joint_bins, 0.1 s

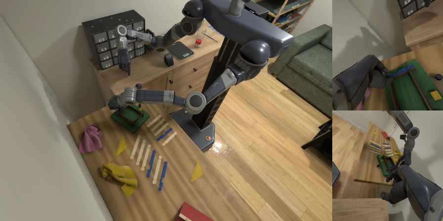R joints 62 46 -46 83 80 -100 -67, 465 -300 132, 5 15 -99, 34 93 16, 21, tips 15 22 124, 15 72 126, 6 43 74, -10 40 66, -21 39 60. L joints -5 71 -73 35 85 -52 -34, 626 -104 72, 0 0 -100, -44 90 0, 0, tips 15 -37 124, 16 -53 126, 7 -43 71, -10 -40 63, -22 -40 57. Torso joints 614. Base. Camera 777 496 904, -37 -44 -82, -83 55 8

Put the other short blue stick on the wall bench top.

128 128 128 128 128 128 128 55 128 128 128 128 128 128 128 128 128 128 128 128 128 128 128 129 129 128 130 127 127 129 1 128 128 128 128 128 128 128 128 128 128 128 128 128 128 128 128 128 128 128
